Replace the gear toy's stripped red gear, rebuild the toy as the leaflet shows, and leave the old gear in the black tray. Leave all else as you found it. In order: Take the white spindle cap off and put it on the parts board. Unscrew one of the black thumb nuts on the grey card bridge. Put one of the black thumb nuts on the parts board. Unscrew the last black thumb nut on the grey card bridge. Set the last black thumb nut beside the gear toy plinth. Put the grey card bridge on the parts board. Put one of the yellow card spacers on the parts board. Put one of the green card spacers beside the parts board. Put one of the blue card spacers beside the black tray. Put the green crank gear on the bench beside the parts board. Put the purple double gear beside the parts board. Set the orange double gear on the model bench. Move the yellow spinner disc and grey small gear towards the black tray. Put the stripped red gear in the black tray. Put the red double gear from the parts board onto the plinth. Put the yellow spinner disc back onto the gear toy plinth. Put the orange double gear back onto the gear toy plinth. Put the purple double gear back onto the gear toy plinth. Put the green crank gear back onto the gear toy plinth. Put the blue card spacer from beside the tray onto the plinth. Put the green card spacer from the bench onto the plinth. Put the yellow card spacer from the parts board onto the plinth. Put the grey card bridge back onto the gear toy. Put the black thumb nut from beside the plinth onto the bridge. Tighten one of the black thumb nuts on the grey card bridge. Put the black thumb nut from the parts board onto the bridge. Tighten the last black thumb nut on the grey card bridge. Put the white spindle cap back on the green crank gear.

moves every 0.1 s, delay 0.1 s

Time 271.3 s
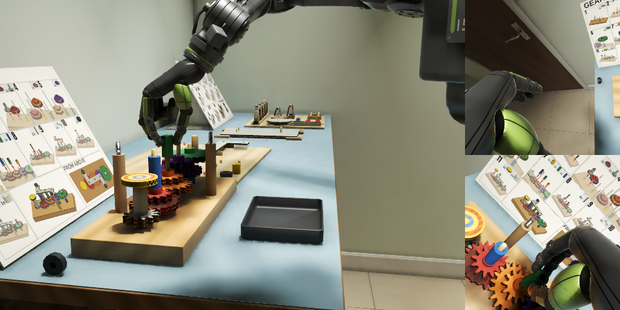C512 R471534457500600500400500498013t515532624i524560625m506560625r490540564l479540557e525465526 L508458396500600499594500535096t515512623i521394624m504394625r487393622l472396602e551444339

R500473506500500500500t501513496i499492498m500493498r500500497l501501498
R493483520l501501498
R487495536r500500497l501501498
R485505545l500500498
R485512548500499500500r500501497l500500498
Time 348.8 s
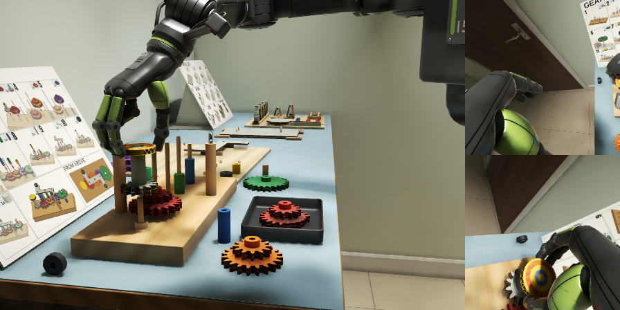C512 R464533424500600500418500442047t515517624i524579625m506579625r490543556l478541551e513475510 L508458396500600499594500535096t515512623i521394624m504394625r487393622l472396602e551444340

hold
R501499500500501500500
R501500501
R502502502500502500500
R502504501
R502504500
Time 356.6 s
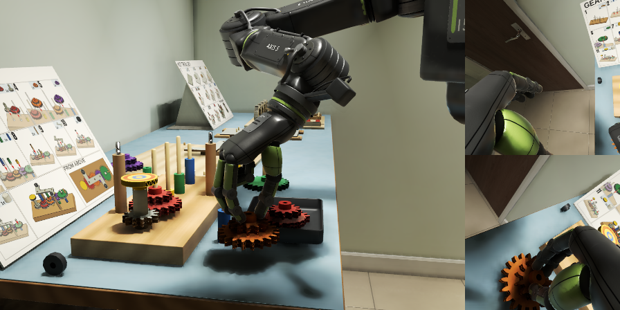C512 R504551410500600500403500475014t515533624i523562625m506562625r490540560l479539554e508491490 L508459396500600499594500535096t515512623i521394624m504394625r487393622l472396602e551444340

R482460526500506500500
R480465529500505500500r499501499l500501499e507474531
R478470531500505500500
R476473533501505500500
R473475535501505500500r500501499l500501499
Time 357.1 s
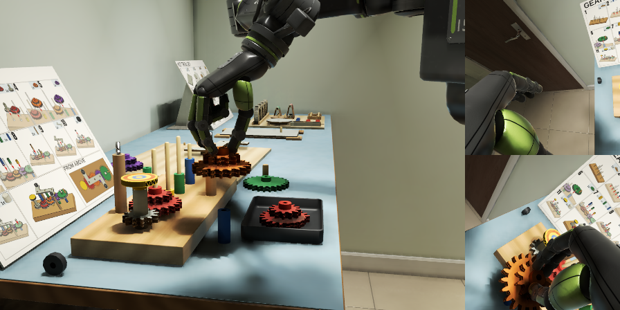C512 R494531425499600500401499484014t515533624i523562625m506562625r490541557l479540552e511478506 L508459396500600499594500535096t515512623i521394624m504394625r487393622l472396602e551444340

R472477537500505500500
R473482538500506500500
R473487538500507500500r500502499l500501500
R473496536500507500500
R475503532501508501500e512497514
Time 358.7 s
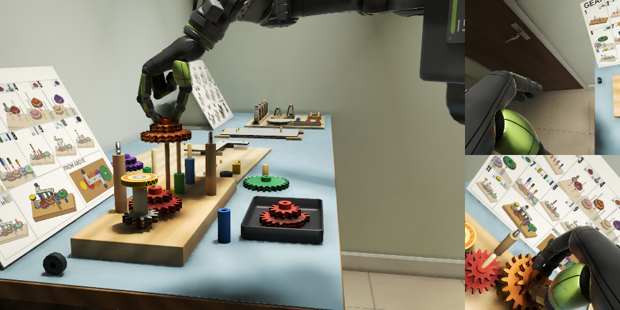C512 R471526457500600500400500503014t515533624i523562625m506562625r490543556l478542551e526473527 L508458396500600499594500535096t515512623i521394624m504394625r487393622l472396602e551444339

R501503500
R501503501
R501503501
R501503500
R501505500
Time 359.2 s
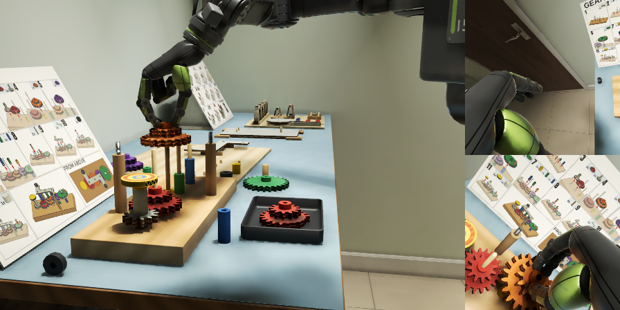C512 R471528457500600500400500503014t515533624i523562625m506562625r490543556l478542551e526474528 L508458396500600499594500535096t515512623i521394624m504394625r487393622l472396602e551444339

R500506500
hold
R501499499
hold
hold
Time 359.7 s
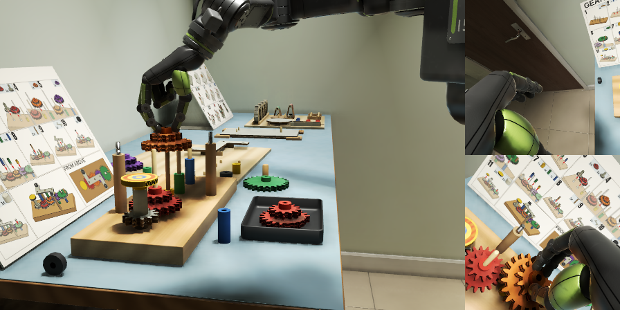C512 R471530457501600500400501503014t515532624i523562625m506561625r490543556l478542551e526474527 L507459396500600499594500535096t515512623i521394624m504394625r487393622l472396602e551444339

R501508500500499501500
R502518501
R502523501
R502523501t500516495i499492498m500494498
R502521501
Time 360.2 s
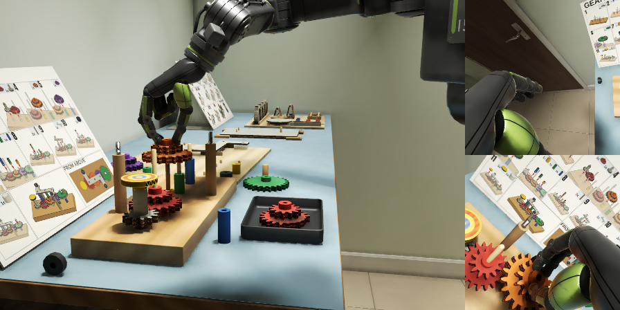C512 R471538457500600500400500502014t515532624i523562625m506561625r490543556l478542551e526477527 L508459396500600499594500535096t515512623i521394624m504394625r487393622l472396602e551444339

R502519502
R501514502
R501511502
R501510501
R501509501
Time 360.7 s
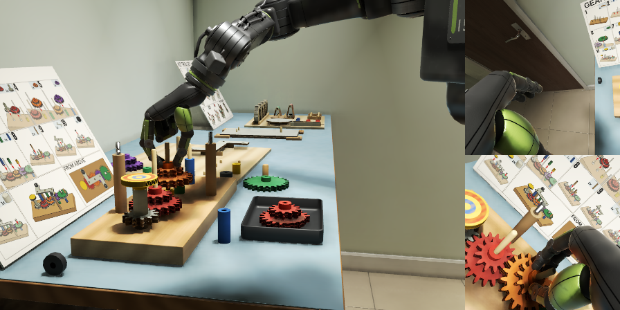C512 R471547457499600500400499502014t515533624i524562626m506561625r490543556l478542551e526480527 L508458396500600499594500535096t515512623i521394624m504394625r487393622l472396602e551444340

R501505501
hold
R501500501
hold
Rt500512496i499493498m500495498
Rt500504499i500498499m500498499
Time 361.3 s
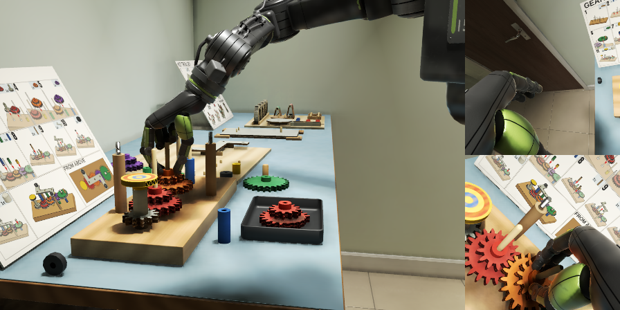C512 R471549457500600500400500502014t515533624i524562626m506561625r490543556l478542551e526481526 L508458396500600499594500535096t515512623i521394624m504394625r487393622l472396602e551444340

Rt500499500i500501500m500501500
Rt500497500i500503500m500503500
Rt500495500i500505500m500505500
Rt500494500i499506500m500506500r500498504l501498503
Ri499505500r500499503l500499503
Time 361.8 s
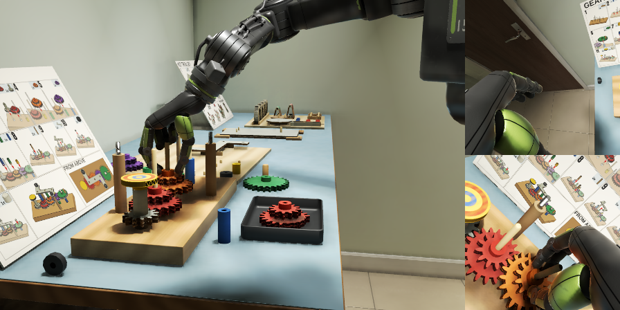C512 R471549458500600500400500502023t515528624i524566625m506566625r490543556l478542551e526481526 L507459396500600499594500535096t515512623i521394624m504394625r487393622l472396602e551444340

Rt500497500i499502500r500498506l500499504
Rr500499504
Ri500499500r500500504
R501497499r500500502l500500502
R502489499r500500502
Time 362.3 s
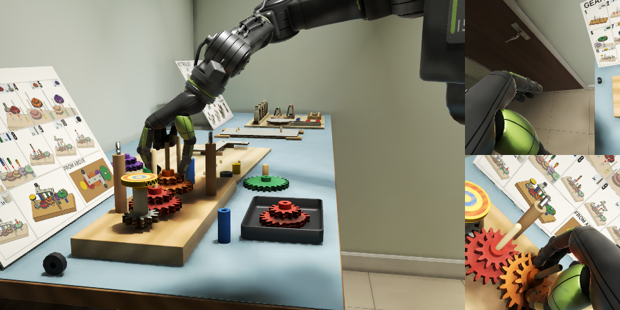C512 R471549457500600500400500502029t515524624i523569625m506569625r490541563l478540556e526481526 L508459396500600499594500535096t515512623i521394624m504394625r487393622l472396602e551444339

R502480498r500500502e499491500
R502471498r500500502l501500501
R502466499500501500500r500499502l501499502
R500466502500503500500r500499501
R497469509500504500500
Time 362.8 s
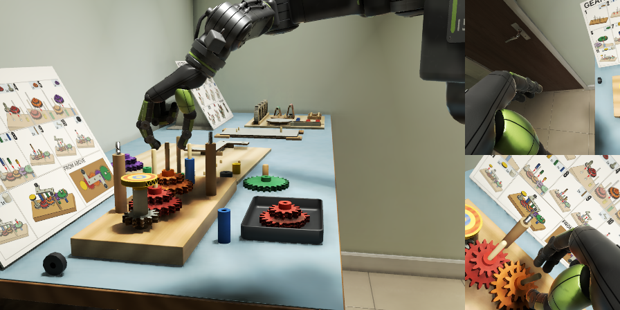C512 R471536457499600500400499503029t515524624i523569625m506569625r490540566l479540559e526476527 L508459396500600499594500535096t515512623i521394624m504394625r487393622l472396602e551444339

R491480526500506500500
R485491542500508500500
R482499549500508500500
R481503550500507500500
R481506549500506500500
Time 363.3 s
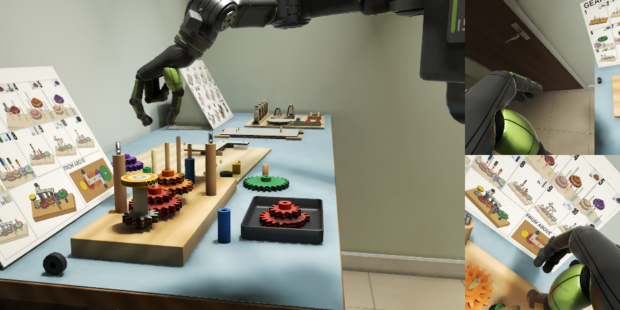C512 R464530477500600500401500516029t515524624i523569625m506569625r490540566l479539559e534473534 L508458396500600499594500535096t515512623i521394624m504394625r487393622l472396602e551444339

R482508547500505500500
R481508546501505501500
R479508547501505501500
R478509548500505500500
R478511547500505501500
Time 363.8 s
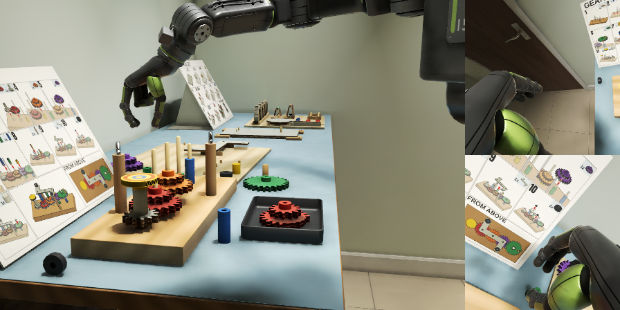C512 R452535504500600500403500526029t515524624i523569625m506569625r490540566l479539559e541473539 L508458396500600499594500535096t515512623i521394624m504394625r487393622l472396602e551444339

R480512546500505501500
R481513546500505501500e492502496
R482514546501505501500e491502494
R481514546501506501500e486505490
R482517543500507500500
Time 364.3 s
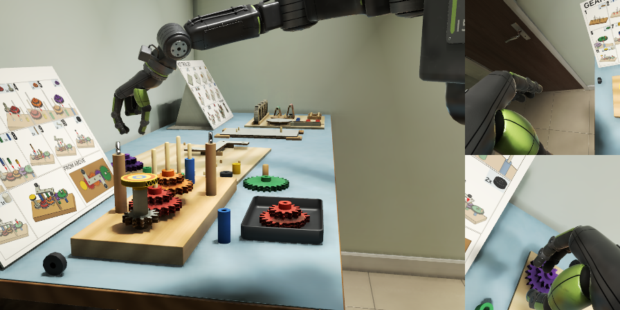C512 R441543530500600500406500535029t515524624i523569625m506569625r490540566l479539559e539474538 L508459396500600499594500535096t515512623i521394624m504394625r487393622l472396602e551444339

R483519538500507500500
R489520526501507501500
R495519514501506501500
R500511505
hold
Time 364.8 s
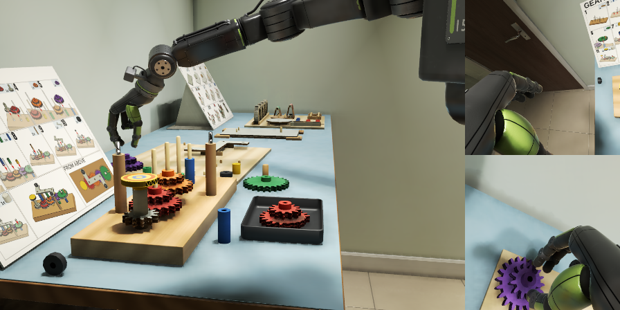C512 R434554546500600500411500546029t515524624i523569625m506569625r490540566l479539559e530479530 L507459396500600499594500535096t515512623i521394624m504394625r487393622l472396602e551444339

R502498499
hold
R501500499
R499505500
R497511500
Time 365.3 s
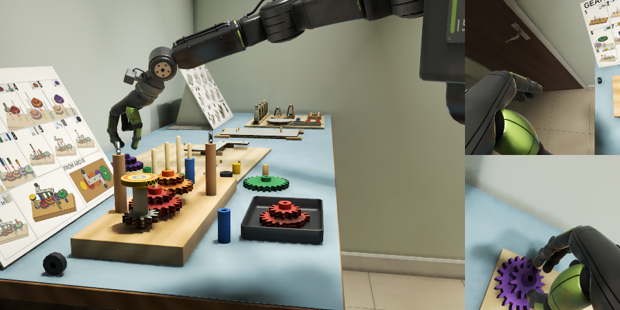C512 R434555546500600500411500546029t515524624i523569625m506569625r490540566l479539559e529481529 L508458396500600499594500535096t515512623i521394624m504394625r487393622l472396602e551444339

R499512499
R502510499
R503505499
hold
hold
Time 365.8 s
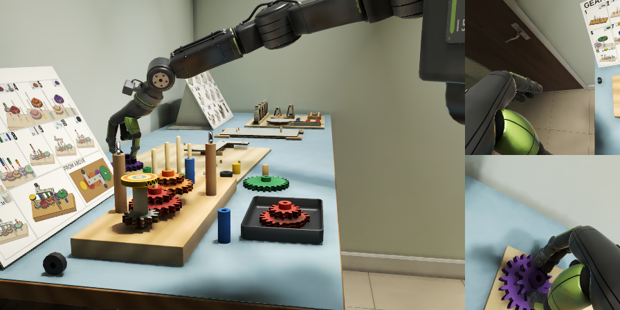C512 R433560546500600500411500546029t515524624i523569625m506569625r490540566l479539559e527483527 L508459396500600499594500535096t515512623i521394624m504394625r487393622l472396602e551444339

hold
Rt500505500i500495500m500495500
Rt500510500m500490500
Ri500495500m500495500
Rt500499500i500501500m500495500
Rt501503499i500497499m500498499r500500499
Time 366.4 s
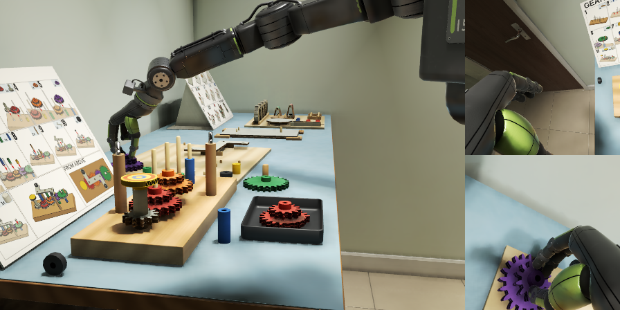C512 R433560546500600500411500546017t515531625i523564626m506562625r490540566l479539559e527483527 L508458396500600499594500535096t515512623i521394624m504394625r487393622l472396602e551444339

Rt501510497i499494498m500495497r500500497l500500498
Rt502517495i499491498m500494497
Rt502515495i499493498r500500497l501500497
R501499498t501512496r500500497
Rt501509497i499494498r500500497l501501498
R502498499r500500497l500500498
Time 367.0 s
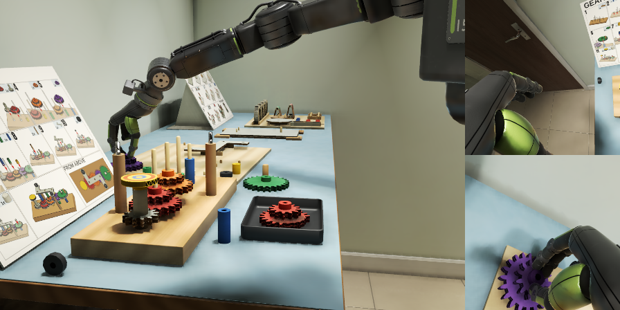C512 R433560546500600500411500546014t515532624i523563625m506561625r490540562l479539556e527484527 L508458396500600499594500535096t515512623i521394624m504394625r487393622l472396602e551444339

R502491499m500496499r500500497l500500498
R502482497l500500498
R507474488500501500500i500495499r500501498l500501498
R514469478500502500500l500501498
R521467470500502500500t501511497m499495498r500501498
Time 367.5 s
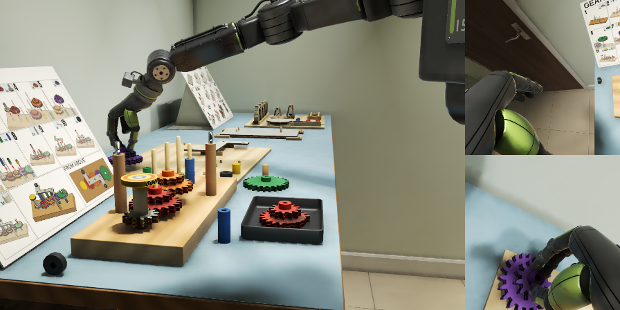C512 R435553543500600500411500547015t515532624i524562625m507560625r490540558l479540553e532478532 L507459396500600499594500535096t515512623i521394624m504394625r487393622l472396602e551444339

R525468463500503500500t501513496i499494498m499494497r499501499l500501499
R525470459500503500500t501514496i498493498m499493497r499501499
R524472457500503499500t501515495i498492497r499501499
R525474455500503499500t501515496r500502499
R526477453499502499500
